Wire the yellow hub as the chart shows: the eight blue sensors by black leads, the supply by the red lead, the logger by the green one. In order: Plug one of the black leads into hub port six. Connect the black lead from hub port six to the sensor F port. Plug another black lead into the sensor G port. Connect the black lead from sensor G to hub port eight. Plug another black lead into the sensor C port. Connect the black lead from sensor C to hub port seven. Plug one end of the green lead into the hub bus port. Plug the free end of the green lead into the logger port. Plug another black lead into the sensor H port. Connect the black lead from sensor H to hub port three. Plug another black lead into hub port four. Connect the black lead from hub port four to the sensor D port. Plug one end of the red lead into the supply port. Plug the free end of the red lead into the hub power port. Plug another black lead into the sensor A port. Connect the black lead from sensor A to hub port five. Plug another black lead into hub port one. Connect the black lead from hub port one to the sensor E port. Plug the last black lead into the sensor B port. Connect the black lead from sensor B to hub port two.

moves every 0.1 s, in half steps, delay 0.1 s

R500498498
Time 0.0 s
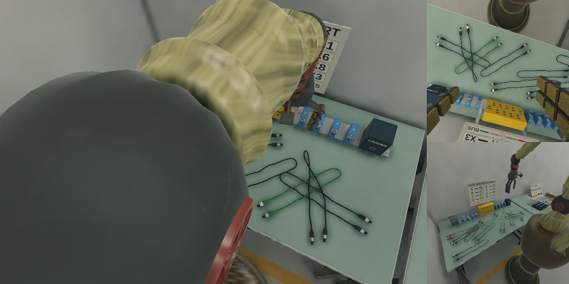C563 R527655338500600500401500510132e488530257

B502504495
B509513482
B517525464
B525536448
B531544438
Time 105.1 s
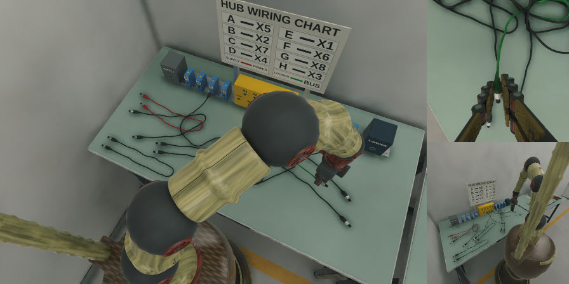C563 R573743334500600500559500581014e515591299

R578482531501406497500
R578480531502406499500
R578480531502406499500
R578480531499406498500
R576482532499406498500
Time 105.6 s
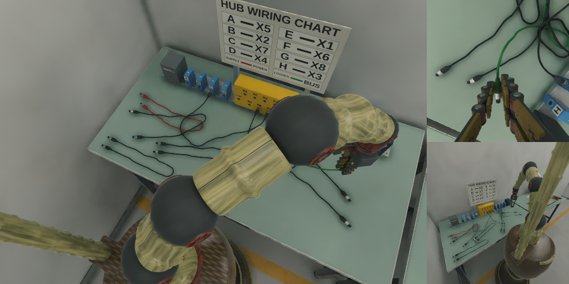C563 R592739342500600500488500599014e524599303

R578482531502406499500
R579486533502406499500
R580498535502412499500
R573536538501436497500
R559572539501464497500
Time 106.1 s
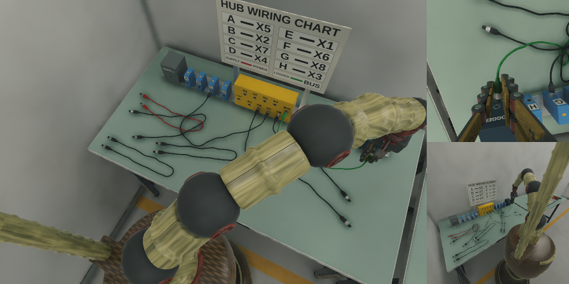C563 R615737352499600500415499553014e534612307

R534578530501486497500
R514556518
R499524507
hold
R496494497
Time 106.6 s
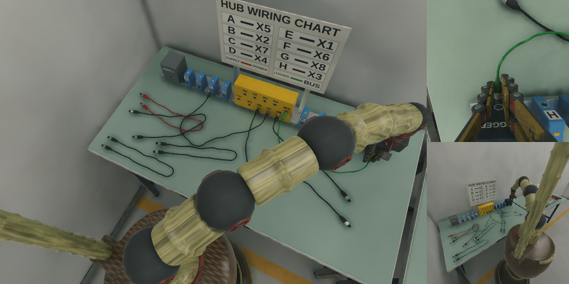C563 R622752357500600500410500544014e542630312

hold
hold
R498498501
R496496502
R496494502500498500500
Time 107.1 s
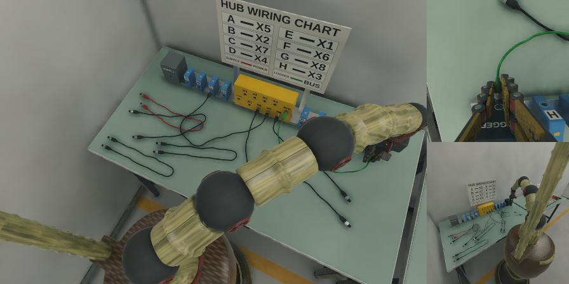C563 R622752357500600500410500544014e542630312

hold
hold
hold
hold
R499498503500498500500
R501498506500496500500
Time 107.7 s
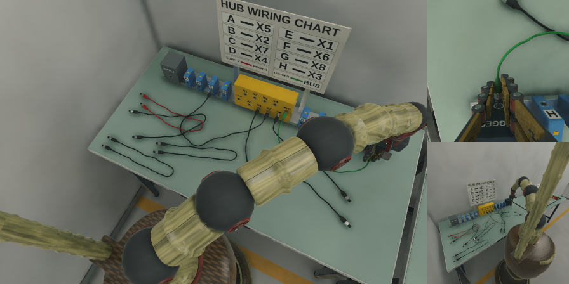C563 R623752358500600500410500544014e542630312

R502498508
R501496506
R501494506
R500494504
R501496506
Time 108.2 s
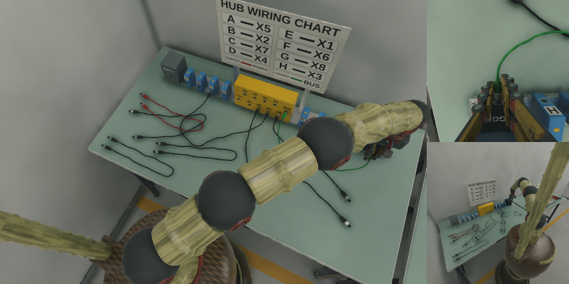C563 R624752360500600500409500542014e542632313

R502494508
R503494510
R504494512
R506492515
R506490515
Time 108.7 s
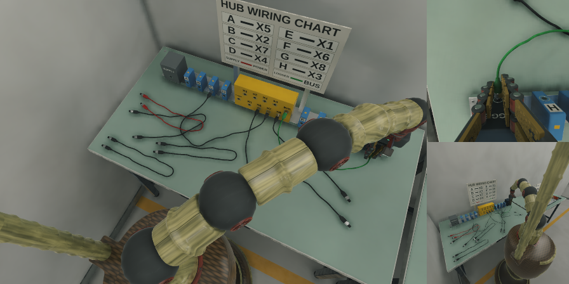C563 R624753361499600499409499542014e543635314

R508490519
R510490522
R510490522
R497494499500500500500
R497492499501500497500
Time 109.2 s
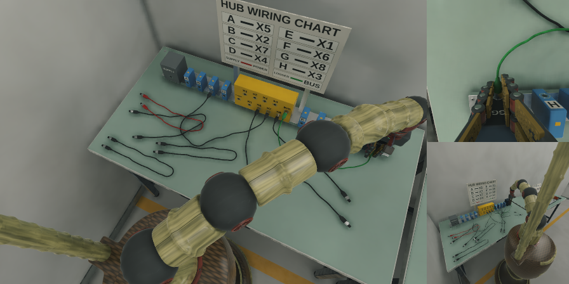C563 R625753362499600499409499542014e543638315

hold
hold
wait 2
R496490497
R495490496
R494490494502500499500
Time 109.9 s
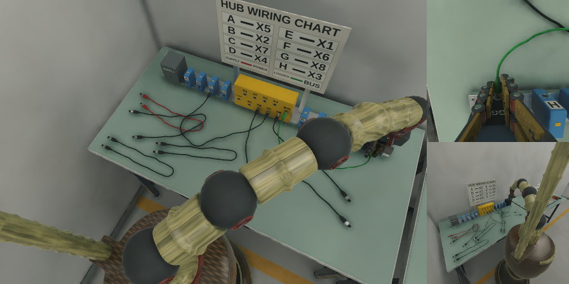C563 R625753362500600499409500542014e543635315

hold
hold
R495494496
hold
hold
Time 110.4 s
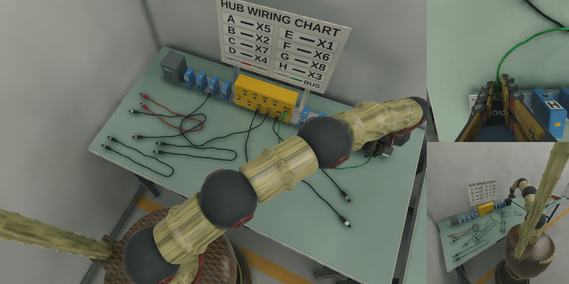C563 R625753362500600500409500542014e543634314

hold
R495494496500500500514
hold
hold
hold
hold
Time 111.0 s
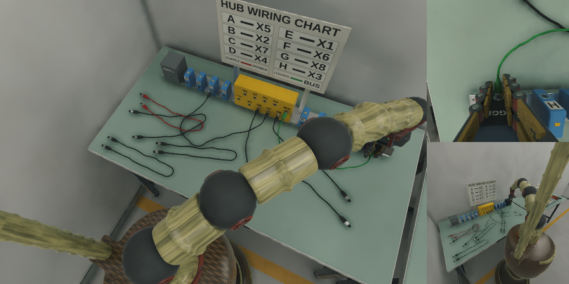C563 R625752362500600500409500542023e543634314

hold
R496496500
R495480496
R494458492500502500500
R490442481502524499500
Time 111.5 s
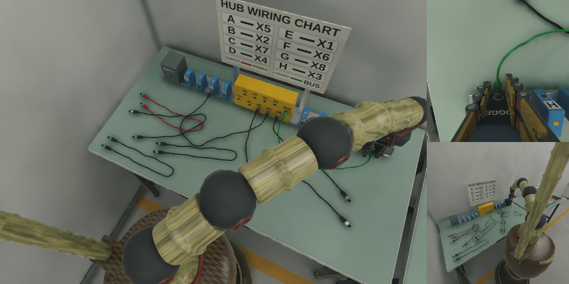C563 R625752362500600500409500542028e542634314

R483440468502550499500
R474460455500572500500
R469482446498582501500
R464504442499584503500
R465508444501584502500
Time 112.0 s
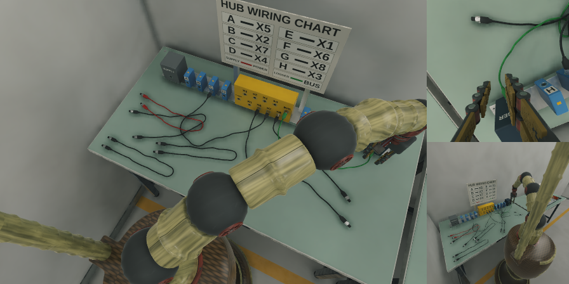C563 R619742352500600500444500583028e539620309

R465510444500586500500
R465510444498586501500
R465512444498584501500
R465514444500584500500
R464514442500586500500
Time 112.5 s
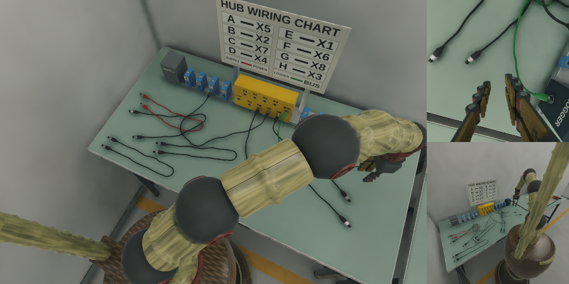C563 R612745339500600500509500600028e536611302

R465512444500586500500
R466512445500584500500
R468512449500578500500
R473510458499562503500
R480506467499544503500
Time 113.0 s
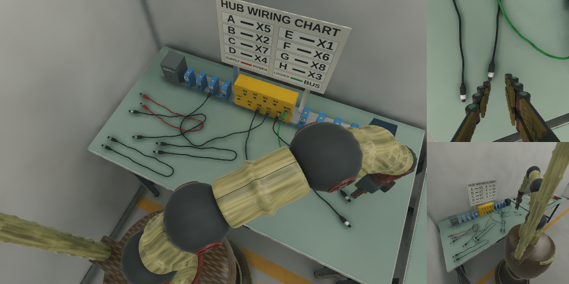C563 R603750324501600501578499562028e533606295

R488502482500524500500
hold
hold
hold
hold
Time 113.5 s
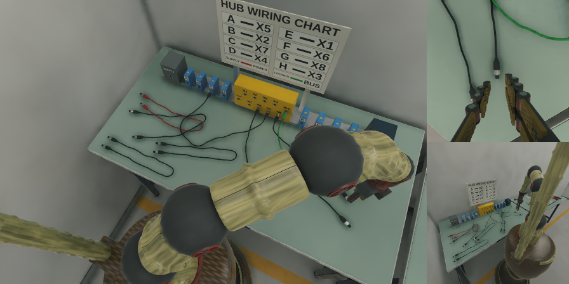C563 R602751320500600501587499550028e533605293

R496496497
R496498500
R492504506
R486512516498500501500
R482522526
R479532529
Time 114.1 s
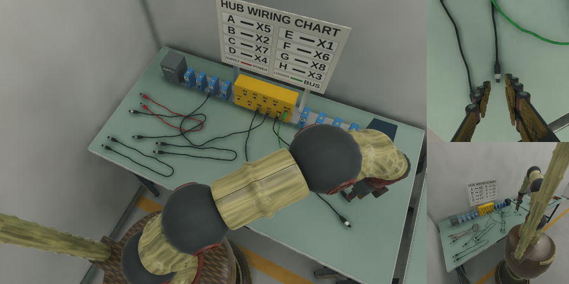C563 R600753323500600500586500550028e533606294

R483540523
R487542514
R494532506
R496522500
hold
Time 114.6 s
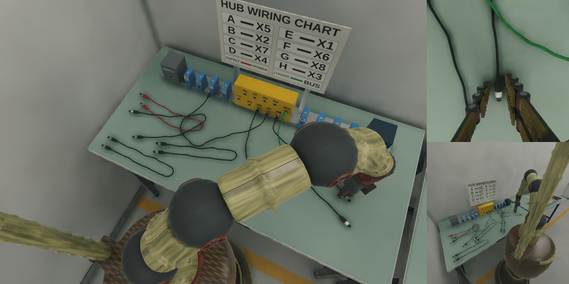C563 R597763327499600499586501550028e535613299

hold
hold
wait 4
R498494496
hold
hold
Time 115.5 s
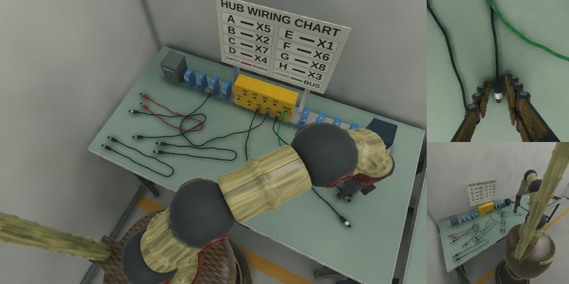C563 R597764327500600500587500550028e535613299

hold
R497496499500500500480
hold
hold
hold
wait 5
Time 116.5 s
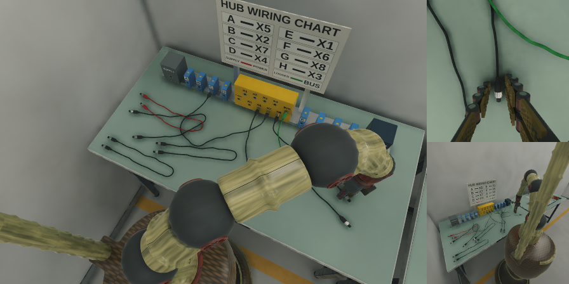C563 R597764327500600500587500550025e535613299

hold
hold
hold
R497488499
R497470499
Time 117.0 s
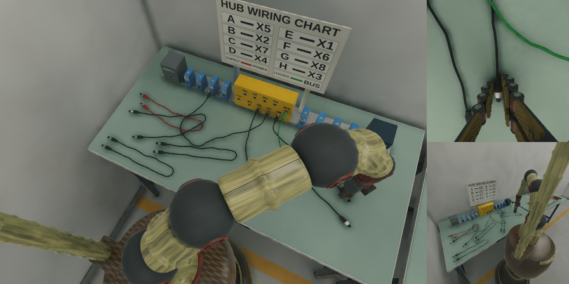C563 R597764327500600500587500550014e535613299

R497450504500486500500
R499436514500456500500
R498436526500428500500
R500444538500414500500
R499456548498410501500
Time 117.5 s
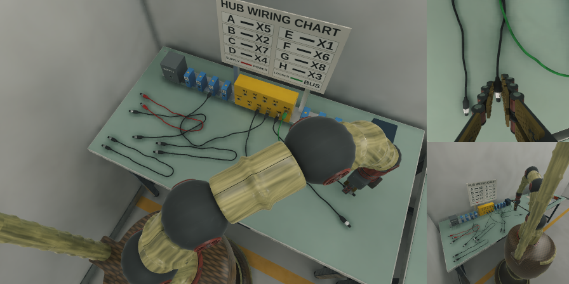C563 R598752330500600500569500572014e531606299

R502464555500410500500
R503468560501410502500
R502472558501410502500
R503472560500410500500
R503476560502410499500
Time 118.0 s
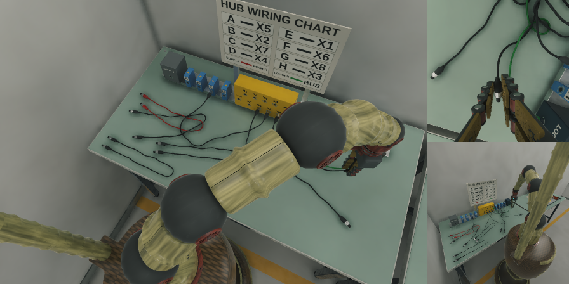C563 R599744342500600499504501600014e529605305

R502478563502412499500
R503486562502412499500
R503504562500414500500
R508530557501422502500
R508550545501440502500
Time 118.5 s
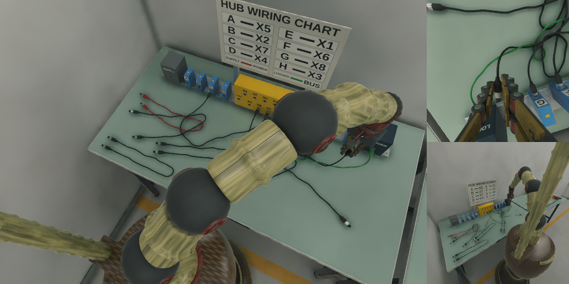C563 R600741360500600499426500567014e528609313

R506554528502468499500
R503538514
R499516503
R497500499
hold
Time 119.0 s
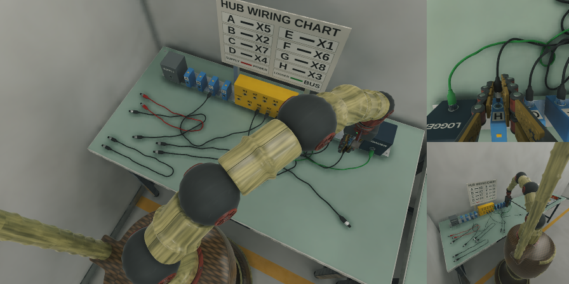C563 R602752368500600500410500544014e532620318

R497496499500500500500
hold
R498496501
R502496504500498500500
R504494507500496500500
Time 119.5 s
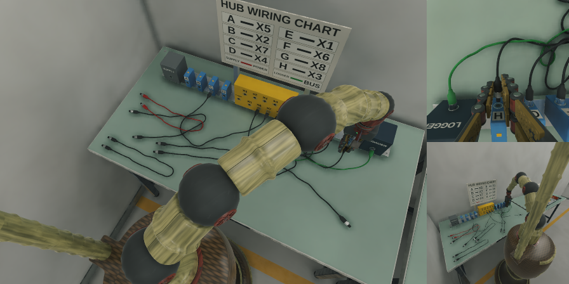C563 R602752368500600500410500544014e532620318

R504494507
R501496506
R500496504
R498496505
R501496506
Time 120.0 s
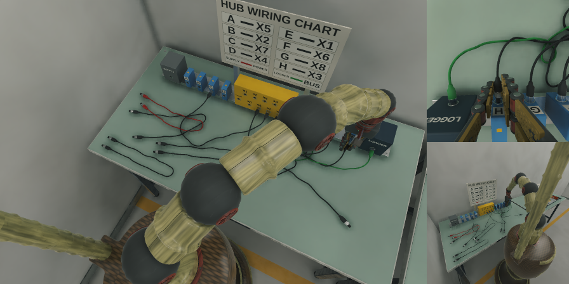C563 R604752370499600500409500542014e532622319

R502496508
R503494510
R505494513
R506492515
R507490517
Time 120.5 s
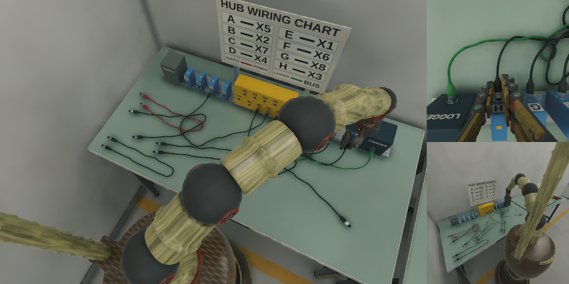C563 R604752371499600499409499543014e533624320

R508490519
R510490522
R509490520
R497494499502500499500
hold
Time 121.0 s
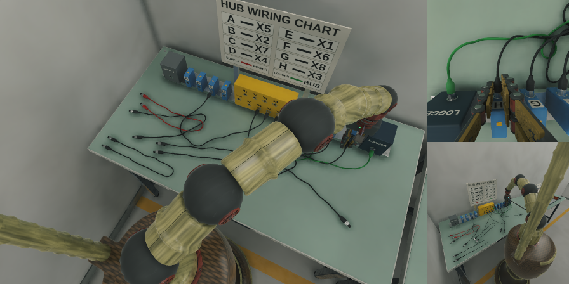C563 R605752372499600499409499542014e533626321

hold
hold
hold
hold
R495490498503500496500
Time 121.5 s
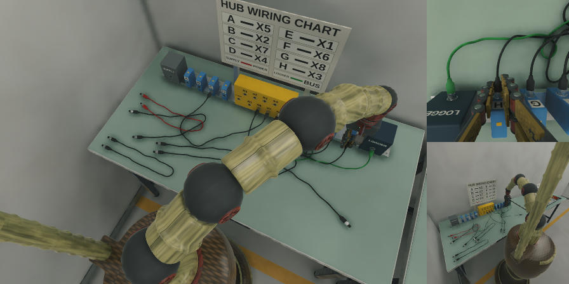C563 R605752372499600499409499542014e533624321

R494490497
hold
hold
R496494497
hold
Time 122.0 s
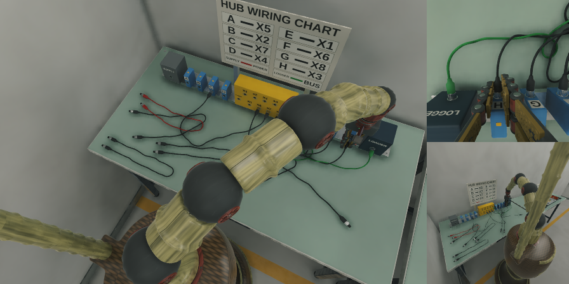C563 R605752372500600500410500543014e532623320

hold
hold
R497496499
hold
hold
hold
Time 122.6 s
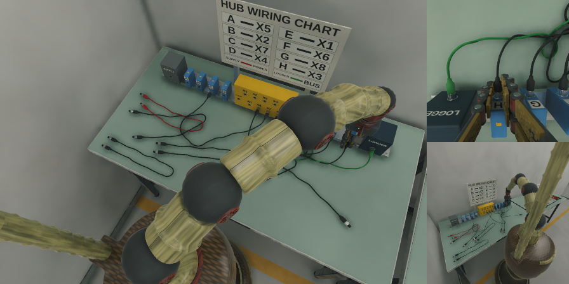C563 R605752372500600500409500543014e533623320

R497496499500500500514
hold
hold
hold
hold
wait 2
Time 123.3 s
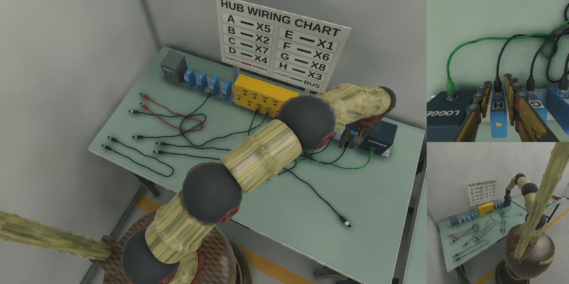C563 R605752372500600500409500543028e533623320

hold
R496490497
R494468492
R490446481500504500500
R487438450500526500500
R483448416498550501500
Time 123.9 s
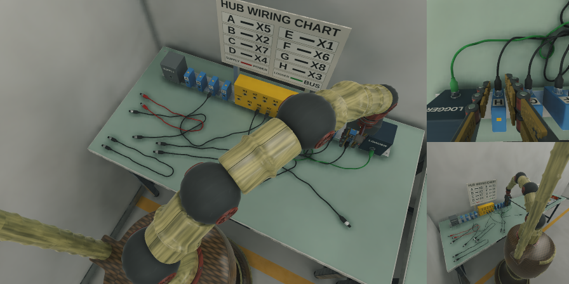C563 R604747371500600500410500543028e531619318

R487474391498572501500
R493500381499586503500
R495518376499594503500
R496518378498594501500
R494514378498594501500
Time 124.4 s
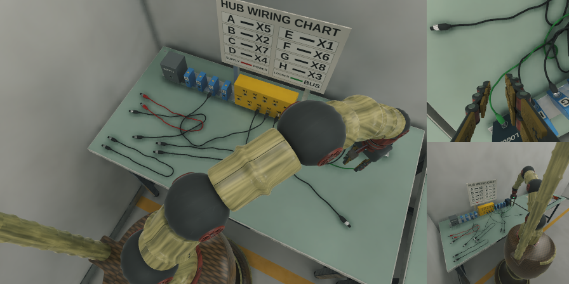C563 R602743344499600500454499589028e530606304

R491514378498594501500
R493516377497594499500
R494516378497592499500
R496514382498592501500
R495514389498584501500
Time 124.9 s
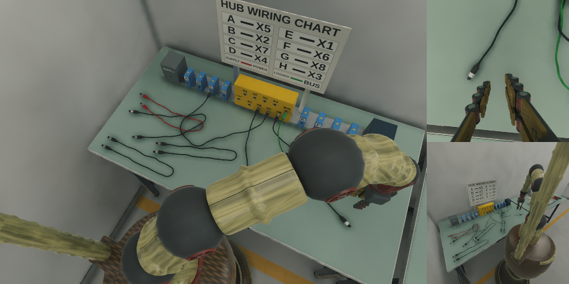C563 R601747313500600500535500594028e532602289

R496512412498564501500
R496506441497542499500
R496500471497520499500
hold
hold
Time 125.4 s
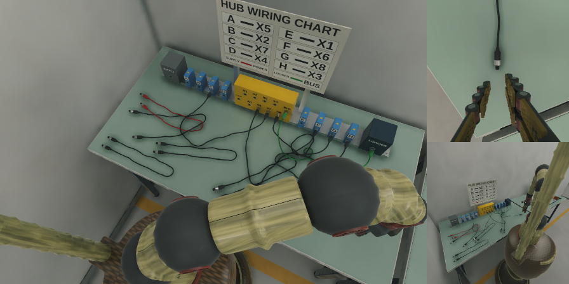C563 R601751293499600500577500564028e533601279

hold
R491502509500502500500
R481508519
R469516535499504498500
R465522544501506497500
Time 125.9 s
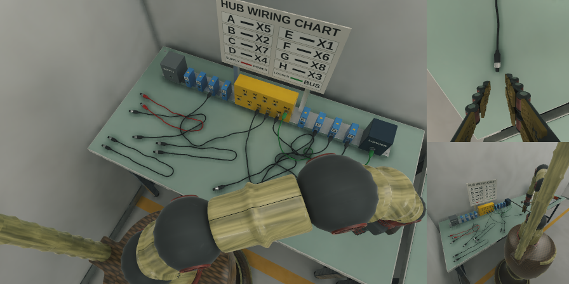C563 R599752295499600500577501564028e533602280

R466534543501506497500
R471542531500504500500
R482542517
R494530506
R497516499502500499500
